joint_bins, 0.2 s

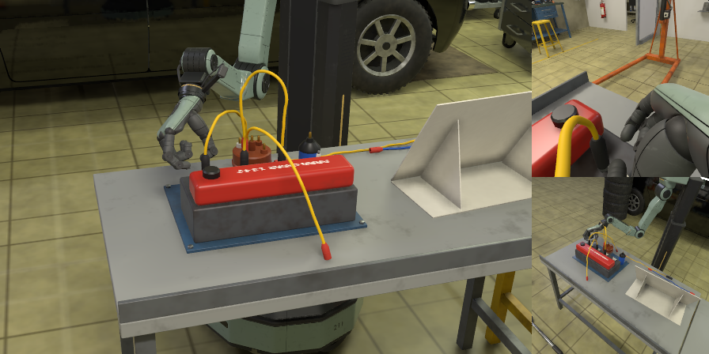R joints -28 13 108 7 -74 46, 590 358 122, -2 61 -80, 100 -4 -5, 15, tips 22 32 129, 23 80 131, 8 52 89, -13 49 79. Torso joints 605. Base. Camera 1418 1545 843, -58 -67 -46, -76 65 2

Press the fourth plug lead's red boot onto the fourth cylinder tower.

137 130 130 133 124 123 39 128 128 128 128 128 128 128 128 128 128 128 128 128 128 128 128
